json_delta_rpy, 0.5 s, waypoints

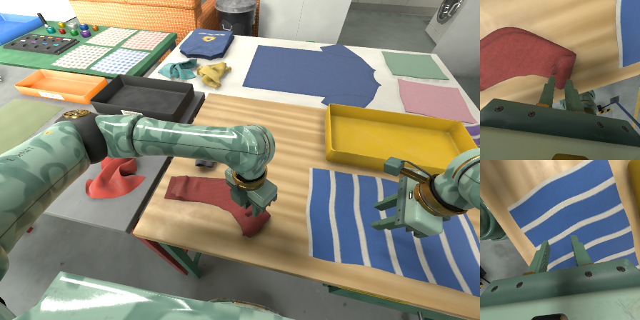R 368 -269 958, 13 18 -97, 95 -30 7, 40. L 350 23 931, -6 -8 -100, -57 -82 10, 20. Base. Head 10 52. Camera 127 13 1405, 61 11 -79, 17 -99 0

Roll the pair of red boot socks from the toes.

{"right": {"position": {"x": 8.4, "y": -64.3, "z": 14.2}, "rotation": {"roll": -7.1, "pitch": 3.7, "yaw": 9.8}}, "left": {"position": {"x": -20.9, "y": -33.0, "z": -17.1}, "rotation": {"roll": 18.2, "pitch": -12.3, "yaw": -2.2}}, "base": {"forward": -0.1, "left": 0.0, "turn_left": 0.0}}
